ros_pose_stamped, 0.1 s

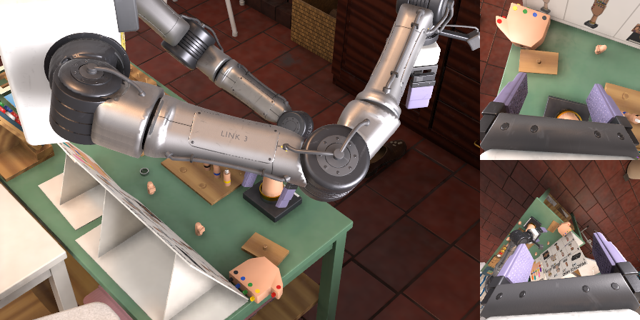R 590 -122 560, 0 0 -100, 0 -100 0, 94. L 366 60 123, -47 -41 -78, -65 76 0, 94. Camera 157 -1083 1350, 9 71 -69, 99 -14 -2
right_pose: {position: {x: 0.5905, y: -0.1217, z: 0.5597}, orientation: {x: 1.000, y: 0.000, z: 0.000, w: 0.001}}
right_gripper: {position: 0.0940}
left_pose: {position: {x: 0.3659, y: 0.0603, z: 0.1228}, orientation: {x: 0.328, y: -0.886, z: 0.116, w: 0.307}}
left_gripper: {position: 0.0940}

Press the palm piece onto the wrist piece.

right_pose: {position: {x: 0.5905, y: -0.1218, z: 0.5597}, orientation: {x: 1.000, y: 0.000, z: 0.000, w: 0.000}}
left_pose: {position: {x: 0.3581, y: 0.0344, z: 0.1145}, orientation: {x: 0.208, y: -0.939, z: 0.063, w: 0.268}}
